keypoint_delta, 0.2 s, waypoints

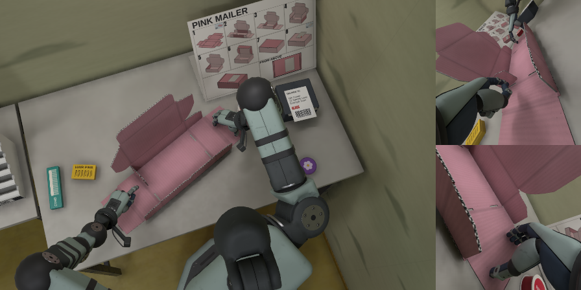R 30 1328 516, -2 100 -1, -84 -1 54, 65, tips 8 1 104, 17 80 105, 3 77 104, -11 80 102. L -279 1312 262, 7 98 20, -32 21 -93, 0, tips 27 -66 79, 24 -92 102, 5 -34 53, -8 -32 49. Base. Camera 2143, 0 95 33, 100 0 0

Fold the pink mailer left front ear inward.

R503511498503500496495501501t504500500i500500500m500502501r500499500 L492497489502499501503499500t500500500i500500500m500500500r500500500 B500500500
